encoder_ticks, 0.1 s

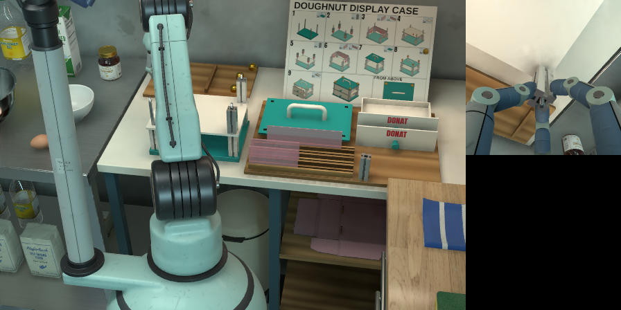R joints -20 35 71 -3 66 -70, 556 199 163, 1 0 -100, 0 100 0, 19, tips 0 -15 144, 16 8 145, -17 8 145. Torso joints 280. Base. Camera -945 -283 1088, 77 15 -61, 17 -99 -3
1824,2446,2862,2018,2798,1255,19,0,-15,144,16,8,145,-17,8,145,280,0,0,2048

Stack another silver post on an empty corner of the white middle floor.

1825,2447,2864,2018,2794,1255,4,0,-8,141,-10,1,130,9,1,130,280,0,0,2048
